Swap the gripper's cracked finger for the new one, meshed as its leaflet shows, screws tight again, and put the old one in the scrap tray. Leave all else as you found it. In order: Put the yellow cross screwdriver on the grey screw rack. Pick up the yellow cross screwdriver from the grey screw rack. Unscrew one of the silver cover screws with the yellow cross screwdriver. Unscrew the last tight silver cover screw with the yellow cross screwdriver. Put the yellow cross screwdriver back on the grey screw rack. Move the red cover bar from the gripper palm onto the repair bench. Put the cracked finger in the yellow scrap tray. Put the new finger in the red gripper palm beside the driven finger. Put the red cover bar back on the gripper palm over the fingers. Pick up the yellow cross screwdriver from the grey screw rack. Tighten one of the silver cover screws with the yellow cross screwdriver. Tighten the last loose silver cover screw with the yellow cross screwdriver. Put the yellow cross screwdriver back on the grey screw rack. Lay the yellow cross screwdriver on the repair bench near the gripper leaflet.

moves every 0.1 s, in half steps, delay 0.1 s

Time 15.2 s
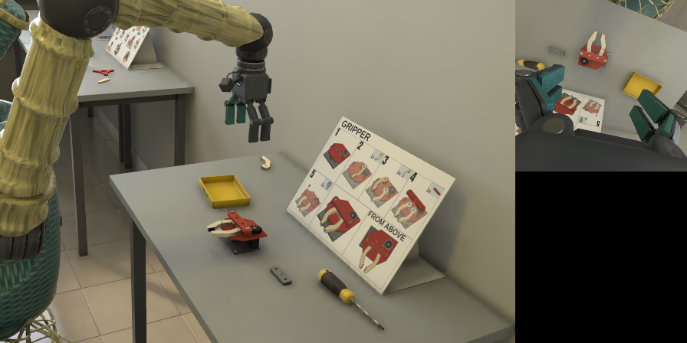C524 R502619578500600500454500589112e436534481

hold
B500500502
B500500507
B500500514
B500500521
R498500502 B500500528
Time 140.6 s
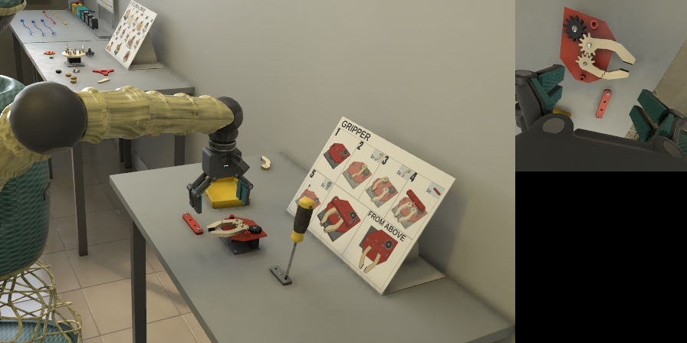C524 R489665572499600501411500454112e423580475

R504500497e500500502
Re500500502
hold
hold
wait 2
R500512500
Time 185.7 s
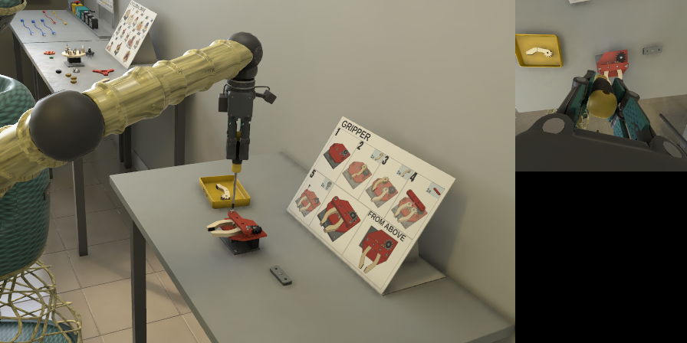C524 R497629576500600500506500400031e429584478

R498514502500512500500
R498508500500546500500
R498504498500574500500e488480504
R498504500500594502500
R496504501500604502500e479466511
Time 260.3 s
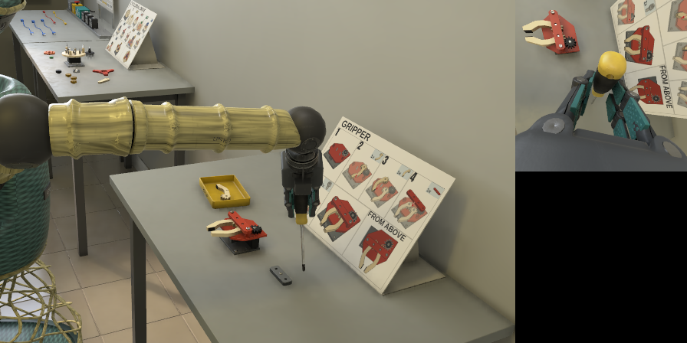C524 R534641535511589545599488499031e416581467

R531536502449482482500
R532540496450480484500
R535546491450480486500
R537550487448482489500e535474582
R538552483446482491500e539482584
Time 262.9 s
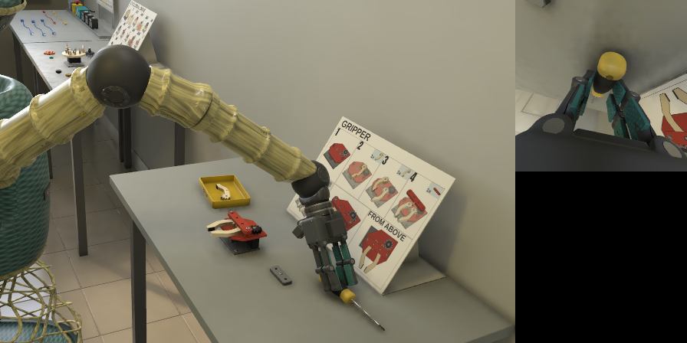C524 R558681523532580449584500554040e442573517

hold
R498498500
R496486503
R495470505500500498540
R491450511500500498540
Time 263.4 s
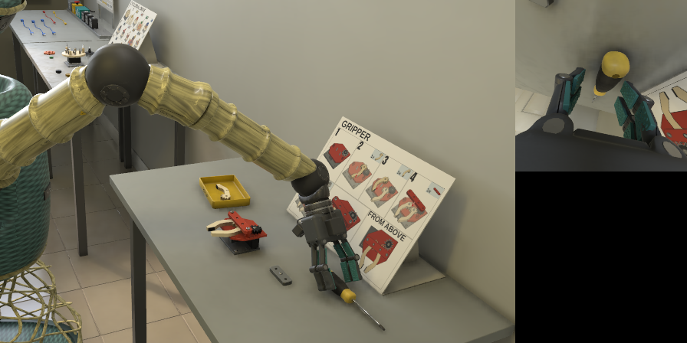C524 R558679523532580449584500554063e442572517

R488432518500500500540e474470499
R480420531500500500530e468464502
R470414544e463456511
R465414553e462456517
R467418553e464460519
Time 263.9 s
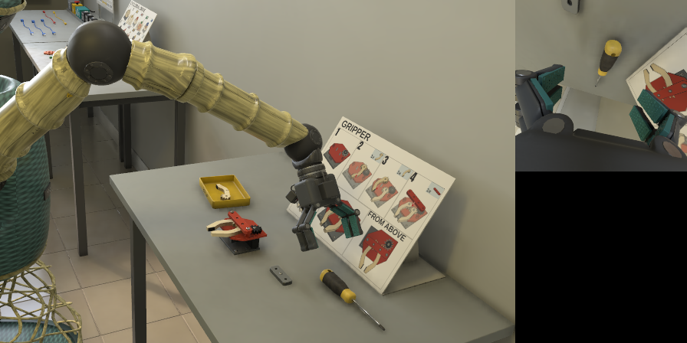C524 R552659532533579449584499554112e434563518

R473436540e472470516
R482456529e483480510
R492476517
hold
hold
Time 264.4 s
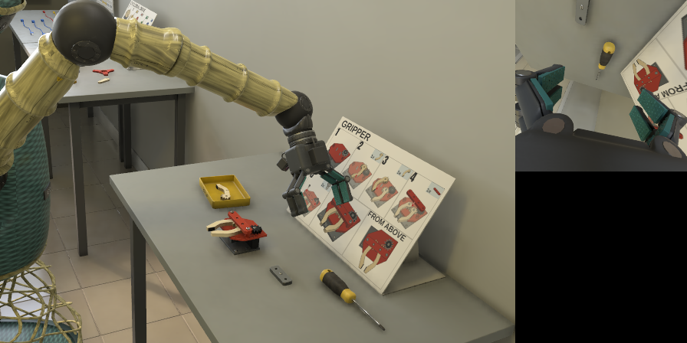C524 R547646540533579449584499554112e427555521

hold
hold
hold
hold
hold
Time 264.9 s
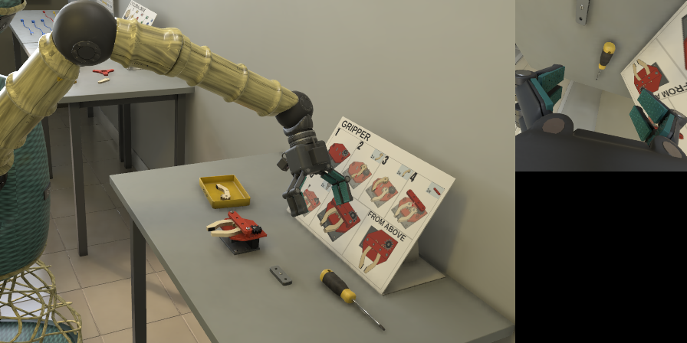C524 R547647540533580449584499554112e427555521

hold
hold
hold
hold
hold
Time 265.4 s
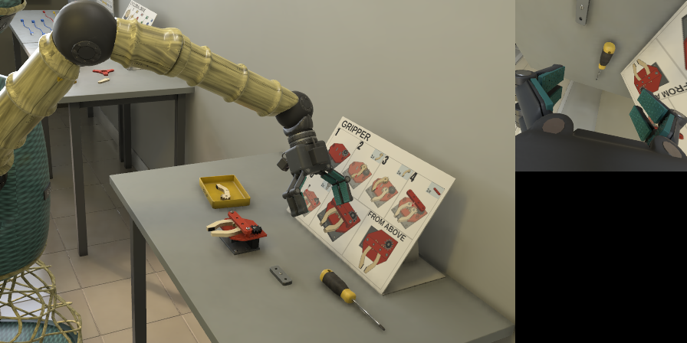C524 R547647540533580449584499554112e427555521

done
